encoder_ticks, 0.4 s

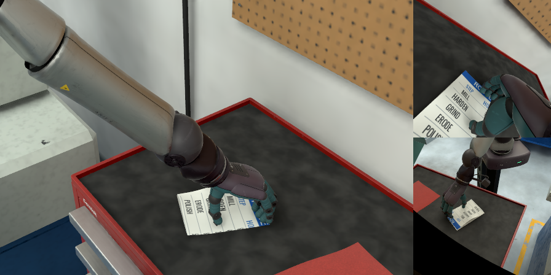R joints 14 30 -35 115 52 6 -30, 397 -349 14, 1 0 -100, 48 -88 1, 60, tips 15 10 124, 21 85 125, 4 84 125, -13 85 122, -28 86 110. Torso joints 719. Camera -317 -375 720, 79 9 -60, 12 -99 1
2213,2387,1646,3360,2645,2115,1707,60,15,10,124,21,85,125,4,84,125,-13,85,122,-28,86,110,719

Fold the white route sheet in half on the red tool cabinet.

2155,2423,1575,3344,2632,2177,1750,68,12,7,125,22,85,126,3,95,127,-12,84,122,-28,86,109,718
